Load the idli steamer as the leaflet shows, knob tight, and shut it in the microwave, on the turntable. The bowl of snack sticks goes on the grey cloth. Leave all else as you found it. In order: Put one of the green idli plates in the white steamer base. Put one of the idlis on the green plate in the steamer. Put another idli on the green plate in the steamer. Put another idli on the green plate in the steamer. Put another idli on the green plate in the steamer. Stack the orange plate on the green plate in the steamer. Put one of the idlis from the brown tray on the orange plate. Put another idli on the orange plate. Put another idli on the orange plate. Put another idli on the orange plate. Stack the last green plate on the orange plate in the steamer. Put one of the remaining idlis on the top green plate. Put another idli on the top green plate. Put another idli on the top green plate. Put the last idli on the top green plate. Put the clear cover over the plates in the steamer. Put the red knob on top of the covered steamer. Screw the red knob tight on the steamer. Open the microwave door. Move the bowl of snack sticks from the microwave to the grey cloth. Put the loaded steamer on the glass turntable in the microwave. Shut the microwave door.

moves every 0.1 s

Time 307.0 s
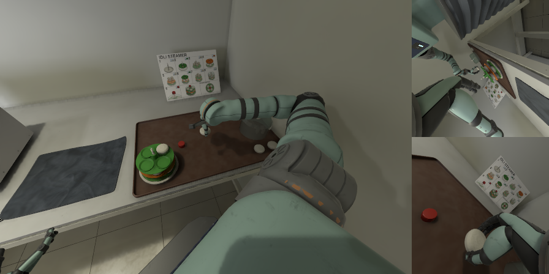C547 R498611362501600501478499597044t513511605i517568605m503568605e579563338 L395602259466521592406500465080t513510603i518411604m503410605e401575141 E456547

R459481466500482500500
R459481467499483501500
R458481468499483501500
R458482469500483500500
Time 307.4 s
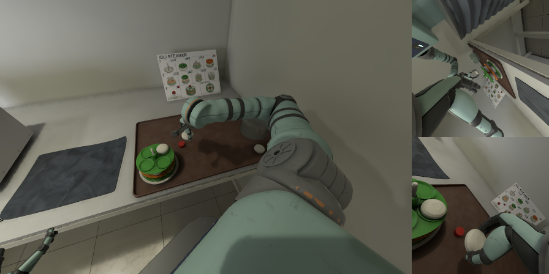C547 R479603348501600501453499588044t513511605i517568605m503568605e564568345 L395602259466521592406500465080t513510603i518411604m503410605e401575141 E456547

R458481470500482500500
R458481471499482501500e454508507
R458483469499483501500
R459487468499483501500
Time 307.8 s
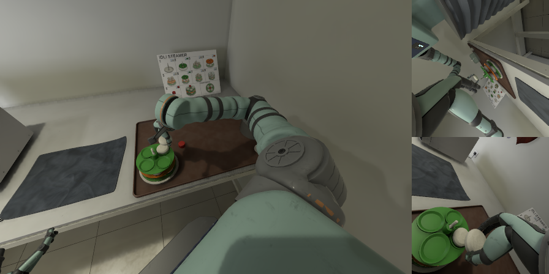C547 R462597336501600501433500574044t513511605i517568605m503568605e544571349 L395603259466521592406500465080t513510603i518411604m503410605e401575141 E456547

R461493469500483501500
R464499470500483501500e461513494
R470507474499484501500e470520490
R477516480499485501500
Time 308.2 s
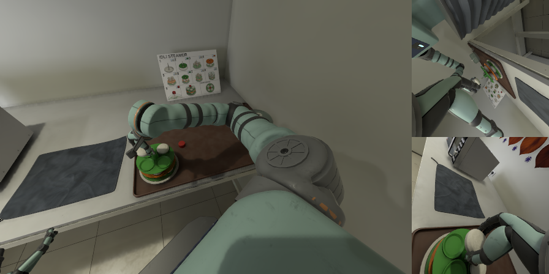C547 R444598322501600501415500552044t513511605i517568605m503568605e527576347 L395602258466521592406500465080t513510603i518411604m503410605e402575141 E456547

R488522489500487501500
R498523498500491501500
R503516502500495501500
R503507502
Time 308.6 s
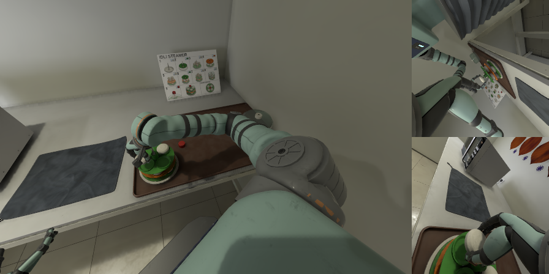C547 R442606321500600501409500542044t513511605i517568605m503568605e527584343 L395602258466521592406500465080t513510603i518411604m503410605e401575141 E456547

R502501501500499500500
hold
hold
hold
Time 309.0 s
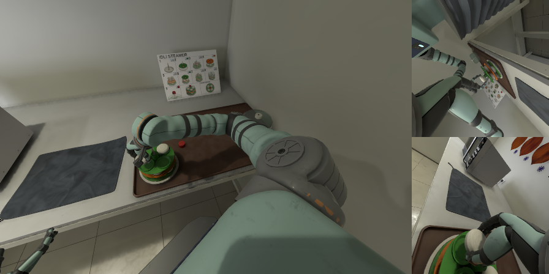C547 R442606321500600501409500541044t513511605i517568605m503568605e528585343 L395602258466521592406500465080t513510603i518411604m503410605e401575141 E456547

hold
hold
R503499500
R504499500
hold
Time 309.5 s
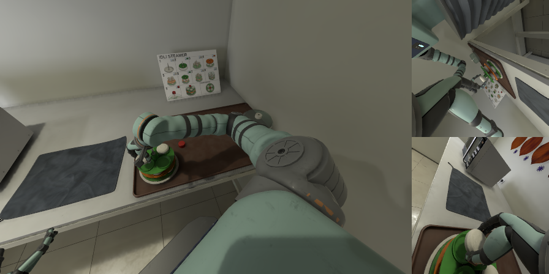C547 R443606321500600501409500541044t513511605i517568605m503568605e528585343 L395602258466521592406500465080t513510603i518411604m503410605e401575141 E456547

hold
hold
R501509500
R501519500
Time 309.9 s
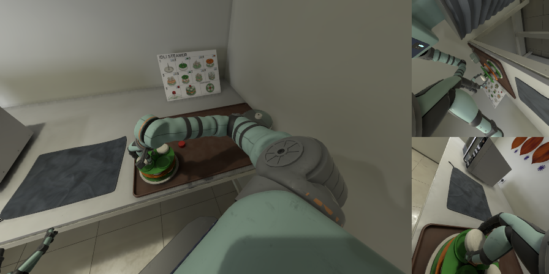C547 R443608321500600501409500541044t513511605i517568605m503568605e529586343 L395602258466521592406500465080t513510603i518411604m503410605e401575141 E456547

R502516500
R502509499t500510499i500494500
R502504499t500503500i500498500m500499500
R502501500t500499500i500501500m500501500
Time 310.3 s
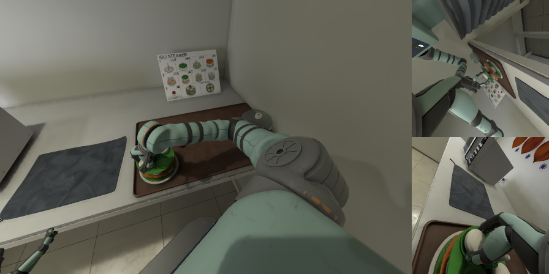C547 R443614321500600501409500541045t512511605i517568605m503568605e530589341 L395602258466521592406500465080t513510603i518411604m503410605e401575141 E456547

Rt500499500i500501500m500501500
Rt500498500i500502500m500502500
Rt500498500i500502500m500503500
Rt500494500i500505500m500506500
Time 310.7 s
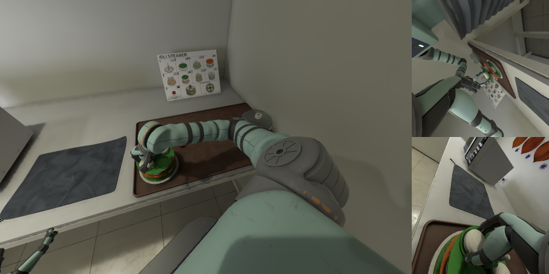C547 R443614321500600501409500541049t512509605i517571605m503570605e530589341 L395602258466521592406500465080t513510603i518411604m503410605e401575141 E456547

Rt500494500i500505500
hold
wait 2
R502498500
R502490500
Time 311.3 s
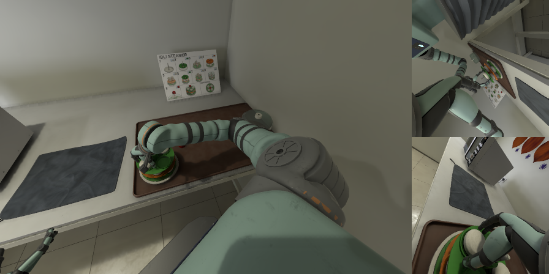C547 R443614321500600501409500541060t512503605i517575605m503575605e530589341 L395602258466521592406500465080t513510603i518411604m503410605e401575141 E456547

R501481501
R501476501500499500500
R502473501500497500500
R507471502499495500500
